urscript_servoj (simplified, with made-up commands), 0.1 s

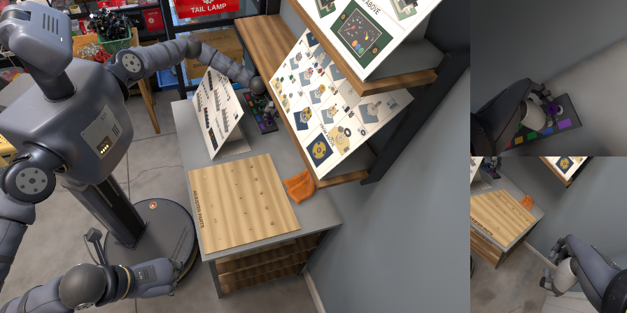R joints 36 77 -19 122 92 -74 -2, 441 -300 352, 0 0 -100, 76 65 0, 11, tips 17 28 107, 17 66 108, 6 43 74, -10 40 66, -21 39 60. L joints 40 70 -61 78 51 -52 62, 516 560 74, -10 -10 -99, -73 -67 14, 30, tips 15 -24 124, 24 -69 125, 7 -70 125, -10 -39 65, -22 -39 59. Torso joints 789. Base. Camera 661 -401 1082, -19 55 -81, 95 31 -1
right: servoj([0.6348, 1.3419, -0.3289, 2.1336, 1.6061, -1.2911, -0.0293])
right: rq_move(225)
right: set_thumb([0.017, 0.028, 0.107])
right: set_index([0.017, 0.066, 0.108])
right: set_middle([0.006, 0.043, 0.074])
right: set_ring([-0.010, 0.040, 0.066])
right: set_little([-0.021, 0.039, 0.060])
left: servoj([0.7037, 1.2208, -1.0616, 1.3528, 0.8988, -0.9060, 1.0802])
left: rq_move(175)
left: set_thumb([0.015, -0.024, 0.124])
left: set_index([0.024, -0.069, 0.125])
left: set_middle([0.007, -0.070, 0.125])
left: set_ring([-0.010, -0.039, 0.065])
left: set_little([-0.022, -0.039, 0.059])
set_torso([0.789])
set_base([0.000, 0.000, 0.0000])

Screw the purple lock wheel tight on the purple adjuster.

right: servoj([0.6349, 1.3414, -0.3292, 2.1325, 1.6061, -1.2913, -0.0300])
right: rq_move(224)
right: set_middle([0.006, 0.043, 0.073])
right: set_little([-0.021, 0.039, 0.059])
left: servoj([0.7229, 1.1181, -1.0234, 1.3079, 0.7649, -1.1943, 1.5345])
left: rq_move(176)
left: set_thumb([0.015, -0.025, 0.124])
left: set_ring([-0.010, -0.040, 0.065])
left: set_little([-0.021, -0.039, 0.060])
set_base([0.000, 0.000, 0.0002])
